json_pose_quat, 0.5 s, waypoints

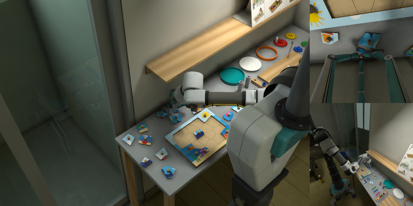R 608 -235 30, 45 -6 -89, 55 80 23, 20, tips 0 -17 199, 14 9 199, -14 8 199. Base. Camera -224 515 1262, 54 -41 -73, -64 -77 -4
{"arm": {"position": [0.608, -0.235, 0.030], "rotation": [0.228, 0.310, 0.922, 0.046], "gripper": 0.020, "thumb": [0.000, -0.017, 0.199], "index": [0.014, 0.009, 0.199], "middle": [-0.014, 0.008, 0.199]}, "base": [0.000, 0.000, 0.000]}

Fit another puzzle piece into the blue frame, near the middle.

{"arm": {"position": [0.613, -0.236, 0.020], "rotation": [0.229, 0.310, 0.922, 0.046], "gripper": 0.006, "thumb": [0.000, -0.011, 0.199], "index": [0.007, 0.004, 0.199], "middle": [-0.009, 0.005, 0.199]}}
